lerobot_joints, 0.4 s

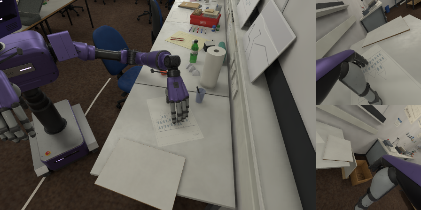R joints 116 8 -64 105 69 -116 86, 661 52 320, 0 0 -100, 100 0 0, 168, tips 26 -18 216, 37 182 218, 7 183 219, -22 184 213, -49 181 180. L joints 40 67 0 82 82 -78 -25, 775 819 27, 4 -4 -100, -94 34 -5, 168, tips 26 16 217, 37 -180 219, 7 -180 219, -22 -181 213, -49 -176 183. Torso joints 206. Camera 1433 297 977, -58 36 -73, 53 85 0
{"right_j1.pos": 115.9, "right_j2.pos": 7.9, "right_j3.pos": -63.8, "right_j4.pos": 104.7, "right_j5.pos": 69.4, "right_j6.pos": -116.3, "right_j7.pos": 86.2, "right_grip.pos": 100, "right_thumb_x.pos": 26.2, "right_thumb_y.pos": -18.4, "right_thumb_z.pos": 216.2, "right_index_x.pos": 36.9, "right_index_y.pos": 182.3, "right_index_z.pos": 218.3, "right_middle_x.pos": 6.9, "right_middle_y.pos": 183.1, "right_middle_z.pos": 219.3, "right_ring_x.pos": -21.9, "right_ring_y.pos": 183.8, "right_ring_z.pos": 212.8, "right_little_x.pos": -49.1, "right_little_y.pos": 180.7, "right_little_z.pos": 180.0, "left_j1.pos": 40.0, "left_j2.pos": 67.1, "left_j3.pos": 0.4, "left_j4.pos": 82.4, "left_j5.pos": 82.4, "left_j6.pos": -78.0, "left_j7.pos": -25.3, "left_grip.pos": 100, "left_thumb_x.pos": 26.4, "left_thumb_y.pos": 16.2, "left_thumb_z.pos": 216.9, "left_index_x.pos": 36.6, "left_index_y.pos": -180.1, "left_index_z.pos": 218.9, "left_middle_x.pos": 6.9, "left_middle_y.pos": -179.9, "left_middle_z.pos": 219.1, "left_ring_x.pos": -21.6, "left_ring_y.pos": -180.9, "left_ring_z.pos": 212.6, "left_little_x.pos": -48.6, "left_little_y.pos": -175.6, "left_little_z.pos": 182.8, "t1.pos": 205.6}

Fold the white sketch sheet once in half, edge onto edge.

{"right_j1.pos": 115.9, "right_j2.pos": 7.8, "right_j3.pos": -63.9, "right_j4.pos": 104.6, "right_j5.pos": 69.4, "right_j6.pos": -116.3, "right_j7.pos": 86.1, "right_grip.pos": 100, "right_thumb_x.pos": 26.1, "right_thumb_y.pos": -18.4, "right_thumb_z.pos": 216.2, "right_index_x.pos": 36.9, "right_index_y.pos": 182.3, "right_index_z.pos": 218.3, "right_middle_x.pos": 6.9, "right_middle_y.pos": 183.1, "right_middle_z.pos": 219.3, "right_ring_x.pos": -21.9, "right_ring_y.pos": 183.8, "right_ring_z.pos": 212.8, "right_little_x.pos": -49.1, "right_little_y.pos": 180.7, "right_little_z.pos": 180.1, "left_j1.pos": 40.1, "left_j2.pos": 66.8, "left_j3.pos": -0.3, "left_j4.pos": 82.2, "left_j5.pos": 81.6, "left_j6.pos": -77.8, "left_j7.pos": -25.6, "left_grip.pos": 100, "left_thumb_x.pos": 26.4, "left_thumb_y.pos": 15.3, "left_thumb_z.pos": 217.2, "left_index_x.pos": 36.7, "left_index_y.pos": -180.2, "left_index_z.pos": 218.9, "left_middle_x.pos": 7.0, "left_middle_y.pos": -180.7, "left_middle_z.pos": 219.2, "left_ring_x.pos": -21.6, "left_ring_y.pos": -181.1, "left_ring_z.pos": 212.5, "left_little_x.pos": -49.4, "left_little_y.pos": -178.8, "left_little_z.pos": 181.0, "t1.pos": 205.4}
